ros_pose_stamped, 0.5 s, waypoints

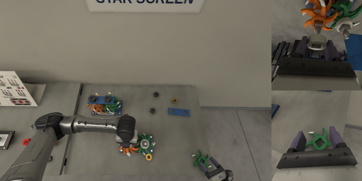R 105 -442 79, 83 33 -45, 37 -93 -1, 67. L 218 43 255, -34 2 -94, -7 -100 0, 51. Base. Head 0 66. Camera 219 0 918, 41 0 -91, 0 -100 0
right_pose: {position: {x: 0.1052, y: -0.4425, z: 0.0786}, orientation: {x: -0.838, y: -0.160, z: -0.512, w: 0.101}}
right_gripper: {position: 0.0669}
left_pose: {position: {x: 0.2178, y: 0.0427, z: 0.2554}, orientation: {x: -0.984, y: 0.035, z: 0.172, w: 0.004}}
left_gripper: {position: 0.0508}
base: {forward: 0.0000, left: 0.0000, turn_left: 0.000}
head: {pan: 0.002, tilt: 1.152}

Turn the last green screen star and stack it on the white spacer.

right_pose: {position: {x: 0.1058, y: -0.4428, z: 0.0788}, orientation: {x: -0.838, y: -0.160, z: -0.513, w: 0.101}}
left_pose: {position: {x: 0.2135, y: 0.0436, z: 0.2418}, orientation: {x: -0.984, y: 0.035, z: 0.174, w: 0.005}}
left_gripper: {position: 0.0428}
base: {forward: -0.0001, left: 0.0000, turn_left: 0.000}
head: {pan: 0.003, tilt: 1.152}
